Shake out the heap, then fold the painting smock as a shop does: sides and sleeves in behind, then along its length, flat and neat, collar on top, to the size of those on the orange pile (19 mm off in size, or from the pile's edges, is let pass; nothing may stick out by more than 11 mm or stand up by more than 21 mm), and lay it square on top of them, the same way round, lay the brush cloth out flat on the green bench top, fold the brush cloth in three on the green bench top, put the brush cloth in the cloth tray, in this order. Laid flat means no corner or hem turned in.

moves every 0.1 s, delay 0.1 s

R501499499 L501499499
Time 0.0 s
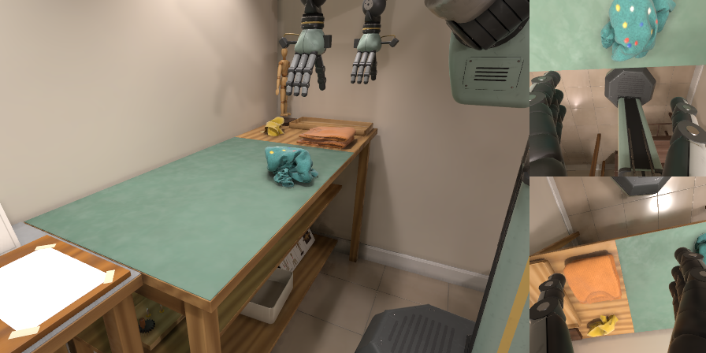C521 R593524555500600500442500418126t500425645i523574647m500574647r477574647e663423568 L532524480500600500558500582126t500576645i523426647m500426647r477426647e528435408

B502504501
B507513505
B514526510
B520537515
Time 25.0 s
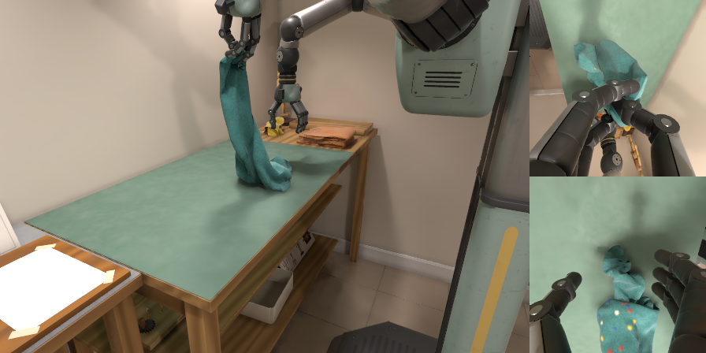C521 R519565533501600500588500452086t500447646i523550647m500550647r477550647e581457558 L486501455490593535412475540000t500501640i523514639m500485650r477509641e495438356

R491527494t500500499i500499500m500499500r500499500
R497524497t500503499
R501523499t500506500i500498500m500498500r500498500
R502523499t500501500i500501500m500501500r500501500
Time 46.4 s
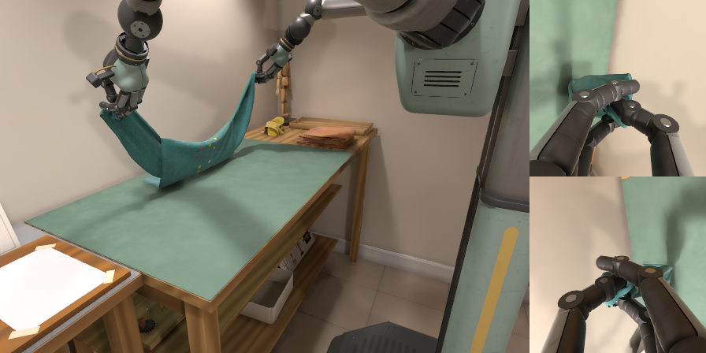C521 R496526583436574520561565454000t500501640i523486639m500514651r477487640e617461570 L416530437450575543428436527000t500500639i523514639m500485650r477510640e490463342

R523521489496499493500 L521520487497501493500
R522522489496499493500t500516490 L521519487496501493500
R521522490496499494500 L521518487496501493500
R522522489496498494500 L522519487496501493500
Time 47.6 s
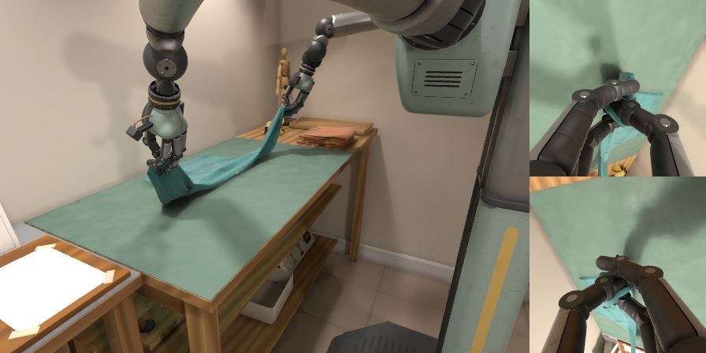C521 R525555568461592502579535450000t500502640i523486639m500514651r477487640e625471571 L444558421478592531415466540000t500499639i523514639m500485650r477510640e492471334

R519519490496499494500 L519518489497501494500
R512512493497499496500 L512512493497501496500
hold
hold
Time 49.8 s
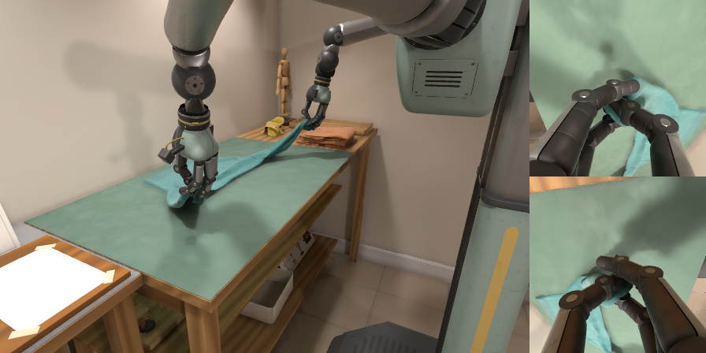C521 R545566558478598500585519451000t500502640i523486639m500514651r477487640e629474572 L464568409489598518413481545000t500499639i523514639m500485650r477511640e495475330

R505516504502500496500t500517489 L500514493496500499500
R499521509501500496500 L492520495496501499500
R498522510501500496500 L489522496496501499500
R499522510501500496500t500518488 L490521496496500499500
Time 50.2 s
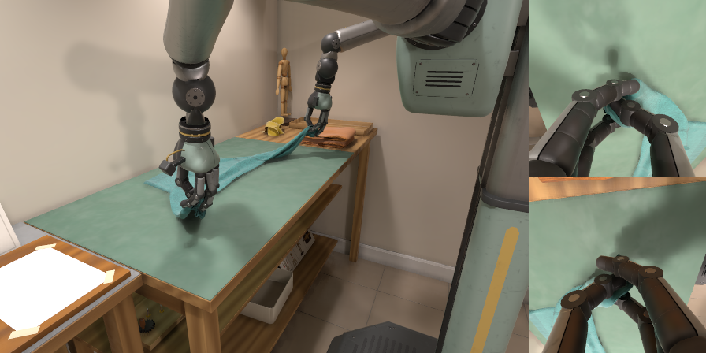C521 R547574560484599502586515452000t500502640i523486639m500515652r477487640e626475572 L463576406491599512413486547000t500499639i523514639m500485650r477511640e493476333

R500522510501500496500 L491519496496500499500
R499523510501500497500e485513501 L492519495496500499500
R498523511502500497500 L491520495497500500500e492513513
R499518508501500497500m500467485 L492515497498500500500
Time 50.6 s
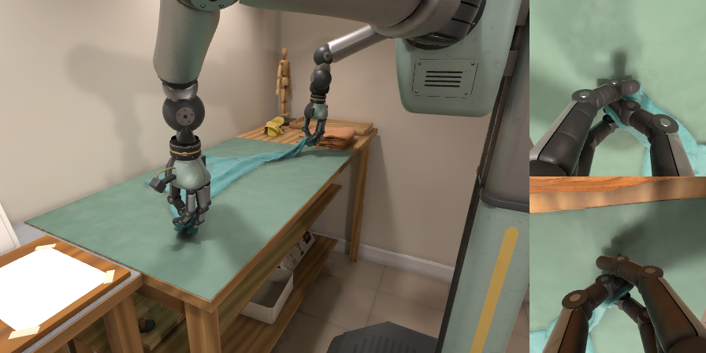C521 R547583564490599503587511452000t500503640i523486639m500516652r477486640e619479572 L459584405493600507413490548000t500499639i523514639m500485650r477511640e488478339

R500508503 L497507498
R501500500t500517489
L502499499
hold
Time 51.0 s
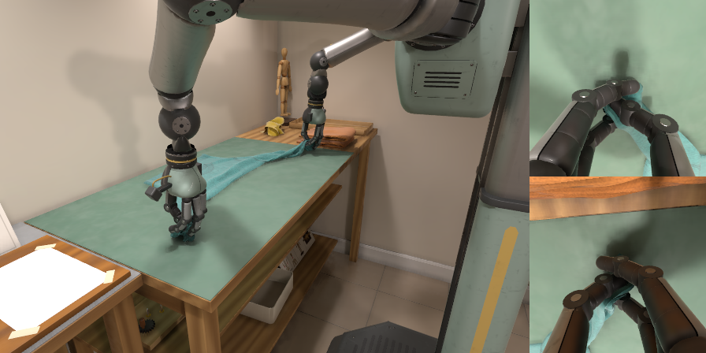C521 R546588566493600504587508452000t500503640i523486639m500516652r477486640e616481572 L457588404493600505413491548000t500499639i523514639m500485650r477511640e487481341

Rt500517488
Rm500468486 Lt500487492
Rt500505495i500511504m500479491r500511504 Lt500498498i500489505m500517492r500490504
Rt500482503i500533508m500503495r500532508 Lt500523506i500466509m500494497r500470508
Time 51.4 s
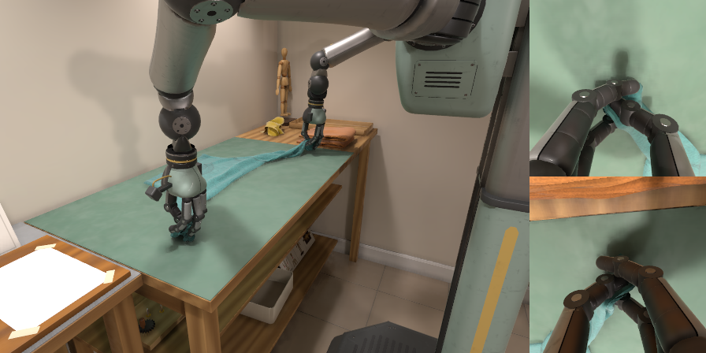C521 R546588566492600504587509452000t500504640i523486640m500517652r477486640e616481572 L457588404493600505413491548000t500499639i523514639m500484650r477511640e487481341

Rt500456505i500546507m500519496r500546507 Lt500539507i500454508m500481497r500456507
Rt500451505i500545504m500527496r500545504 Lt500539506i500455503m500472497r500454503
Rt500462502m500524497 Lt500534502m500474498
Rt500482498i500517499m500514498r500517499 Lt500519500i500483499m500486499
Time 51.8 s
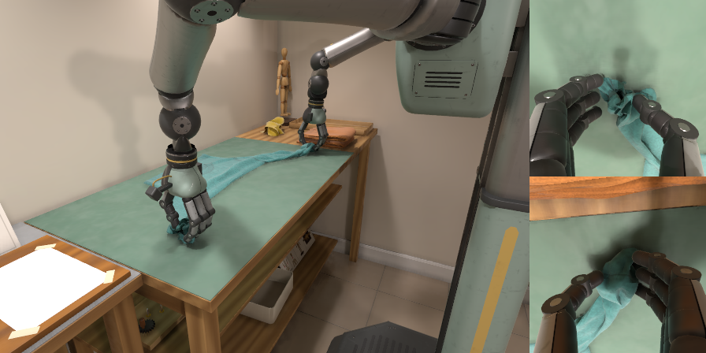C521 R546588566492600504587509452051t500466648i523531648m500534648r477531648e616481572 L457588404493600505413491548048t500531645i523469648m500466647r477467648e487481341

Rm500505499 Lt500510499r500494499
Rt500499499 Lt500503499
Lt500501500
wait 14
R501487501 L500487498
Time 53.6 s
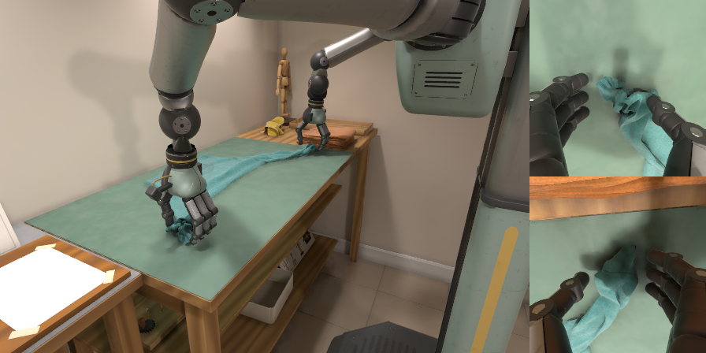C521 R546588566492600504587509452070t500455645i523543647m500543646r477543647e616481572 L457588404493600505413491548070t500545645i523457647m500457646r477457646e487481341

R502474503 L499474497
R503468503 L499469496
R503469502 L499469495
R502470502 L499470496
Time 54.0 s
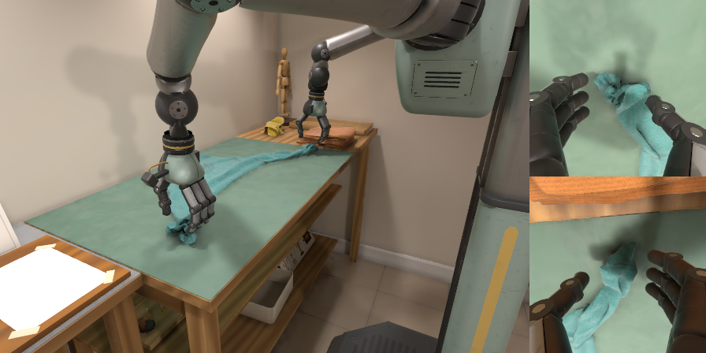C521 R547579568492600504587509452070t500455645i523543647m500543646r477543647e619478572 L456579403493600505413491548070t500545645i523457647m500457647r477457646e489478338

R501472503 L499472498
R501483502 L500483499
R501494500 L500494499499500500500
hold
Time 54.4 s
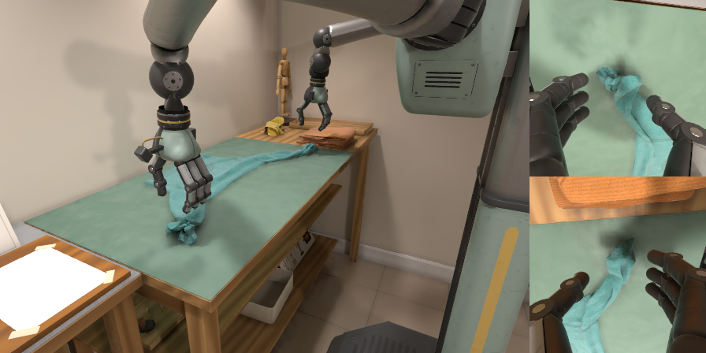C521 R547568569492600504587509452070t500455645i523543647m500543646r477543647e622475572 L456568402493600505413491548070t500545645i523457647m500457647r477457646e491475335

L501500500
hold
hold
R486488495502500501500t500497500i500503500m500504500r500504500 L496488514500500501500t500504500i500496500m500497500r500496500
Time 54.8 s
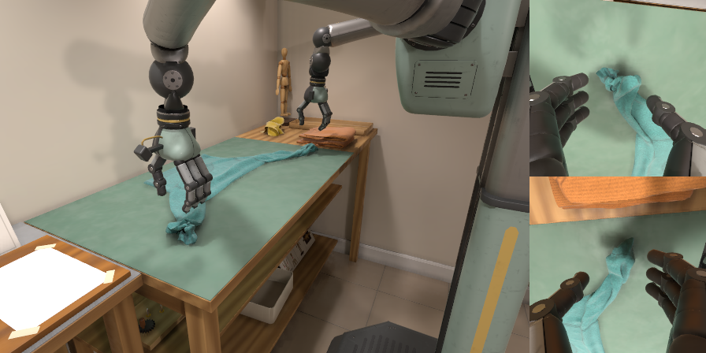C521 R547568569492600504587509452070t500455645i523543647m500543646r477543647e622475572 L455568402493600504413492548070t500545645i523457647m500457647r477457646e491475336

R471477491503500501500t500495500i500505500m500505500r500505500 L490477529499500502500t500505500i500495500m500495500r500495500
R464474491503499501500m500505500r500505500e464481495 L488474535499500503500i500495500
R464475491503499501500e463474491 L488475534499500503500e488477534
R466474489503500501500 L489473532499500503500m500499500
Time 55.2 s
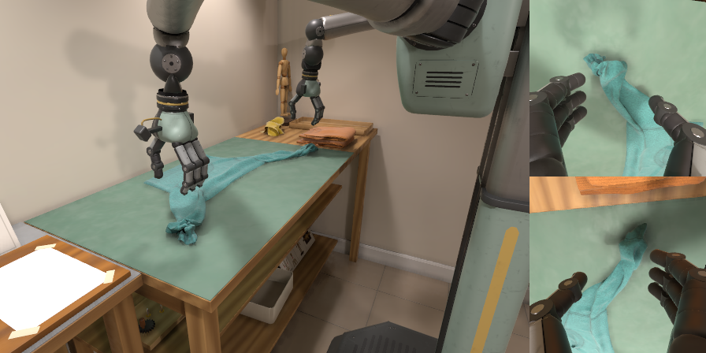C521 R537561566491599507587511453077t500452645i523546647m500547647r477547647e612470571 L452561412490599503413490548078t500548645i523453647m500453647r477453646e486470345

R467473487503500501500e464479488 L490472532499500504500e493474536
R466475487503500501500e464475484 L491474533500500504500e496473537
R465475489504500501500 L490475533499501503500
R465475490504500501500 L488475533499501503500
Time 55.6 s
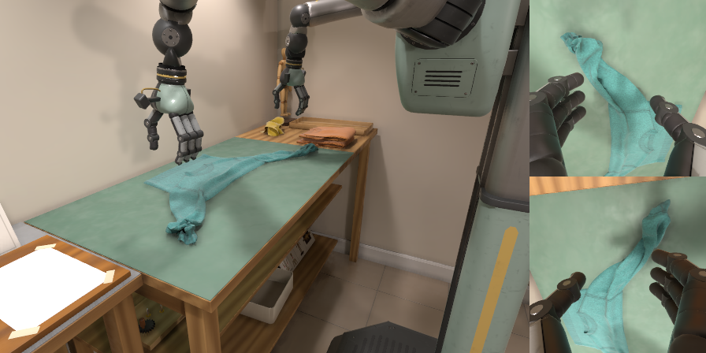C521 R521550561490599512587514453079t500451645i523547647m500548647r477548647e597459565 L447549427485599502413486548079t500549645i523452647m500452647r477452646e484459360

R467476490503500501500e469482480 L488476531500500503500e501480537
R481486494 L494485519500500502500
R495494497
R502499499
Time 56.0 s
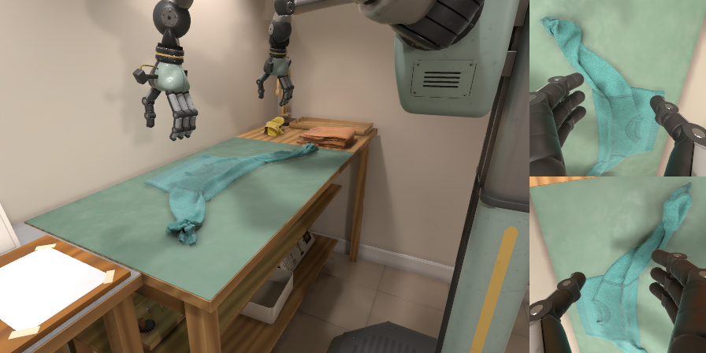C521 R507541558489598516587517454079t500451645i523547647m500548647r477548647e586452558 L442541439482598501414483549080t500549645i523452647m500452647r477452646e484451373

hold
hold
hold
L500500499
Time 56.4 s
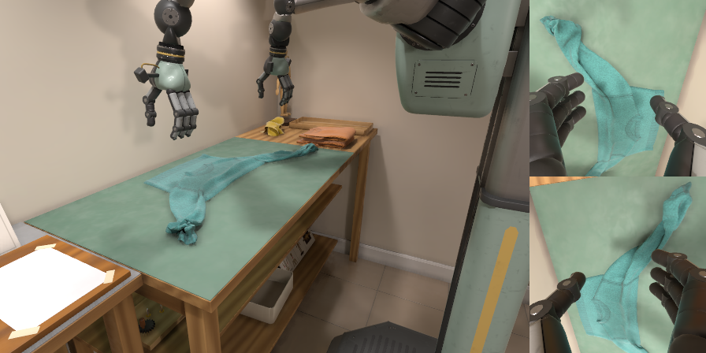C521 R508541558489598516587517454079t500451645i523547647m500548647r477548647e586452558 L442540439481598501414483549080t500549645i523452647m500452647r477452646e484451373

R501500500 L500500499
hold
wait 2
Lt500502500i500497500m500498500r500497501
Lt500508502i500483500m500492502r500488500
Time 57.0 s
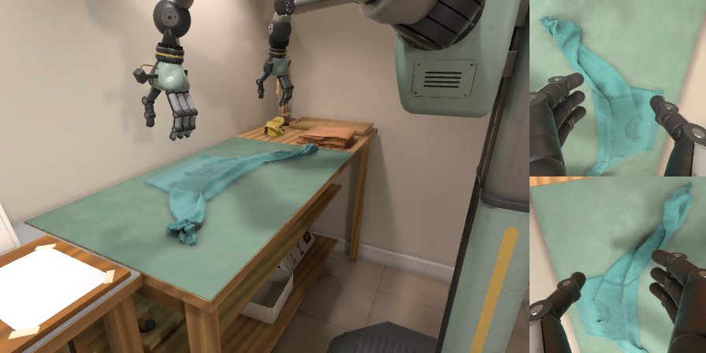C521 R508541558489598516587517454079t500451645i523547647m500548647r477548647e586452558 L442541439481598501414483549080t500550645i523452647m500452647r477452646e484451373

Lt500516502i500467495m500483502r500466495
Lt500523500i500459489m500478500r500458489
Lt500517499i500465486m500482498r500462486
Lt500509499i500476487m500490498r500475486
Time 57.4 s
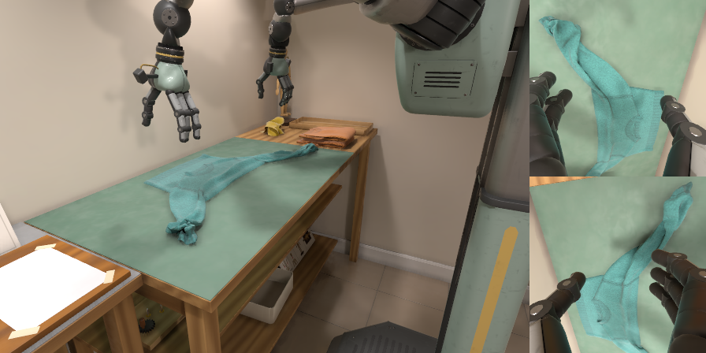C521 R508541558489598516587517454079t500451645i523547647m500548647r477548647e585452558 L442541439481598501414483549117t500567647i523416641m500433648r477416641e484451373

Lt500506498i500487491
Lr500495495
hold
Rt500498500i500504500m500502500r500503500
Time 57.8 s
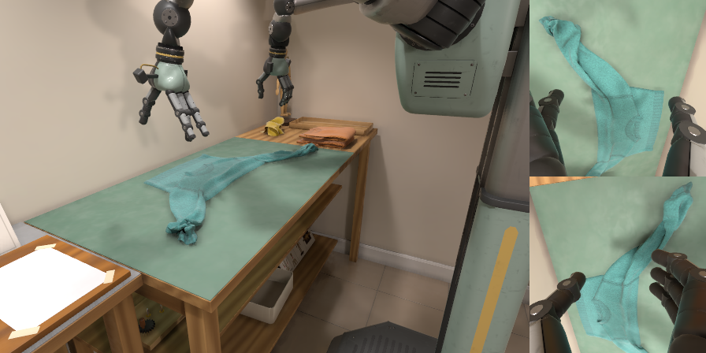C521 R508541558489598516587517454079t500451645i523547647m500548647r477548647e585452558 L442541439481598501414483549126t500574645i523398630m500426647r477399631e484451373

Rt500492502i500513500m500508502r500517500 Li500499499r500496496
Rt500483502i500534496m500517501r500533495 Lt500501500r500496496
Rt500480501i500547486m500522500r500541489 Lr500496496
Rt500482499i500540483m500518498r500535486
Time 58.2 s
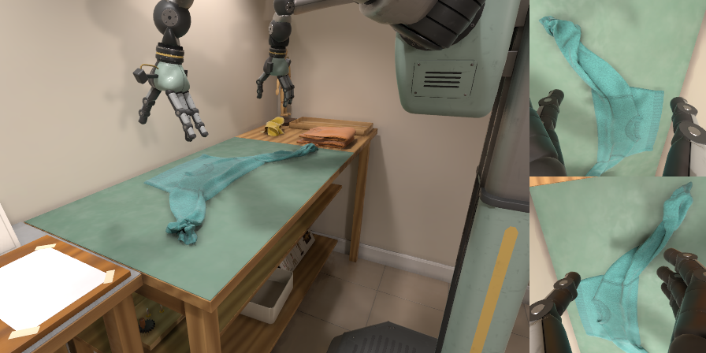C521 R508541558489598516587517454102t500441647i523570646m500560648r477570646e585452558 L442541439481598501414483549126t500576645i523397629m500426647r477401632e484451373

Ri500521488r500524487
Rt500493498i500510492m500504499r500512491
Rt500496499r500506495 Lr500496496
hold
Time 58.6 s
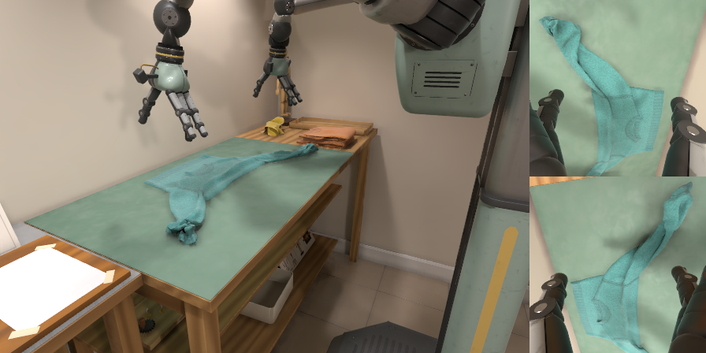C521 R508541558489598516587517454126t500427645i523601631m500574646r477600632e585452558 L442541439481598501414483549126t500576645i523397629m500426647r477402633e484451373

R496504496501496500500t500503500m500495501 L501503505499503501500t500496500m500504500
R486511490503490499500t500508500m500492500 L500511514497510502500t500493500m500507500
R479517487504486498500t500511500m500489500 L500517521496514502500t500490500m500510500
R477519486505485498500t500510499m500489499 L499519523496515503500t500489500m500510500
